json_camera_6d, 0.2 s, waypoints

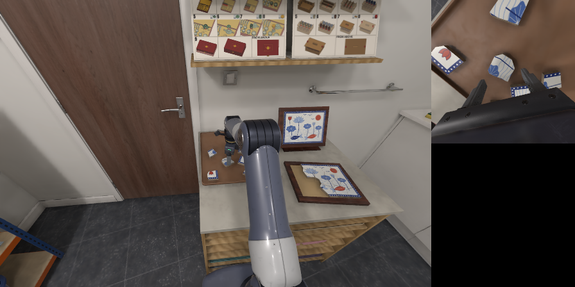R 81 78 882, 1 78 63, 24 -61 75, 79. Base. Camera 1492, 0 -77 -63
{"arm": {"position": [0.081, 0.078, 0.882], "rotation": [-0.971, -0.146, 0.188, 0.238, -0.615, 0.752], "gripper": 0.079}, "base": [0.000, 0.000, 0.000]}

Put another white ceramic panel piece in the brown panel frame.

{"arm": {"position": [0.075, 0.079, 0.885], "rotation": [-0.981, -0.119, 0.155, 0.195, -0.620, 0.760], "gripper": 0.079}, "base": [0.000, 0.000, 0.000]}
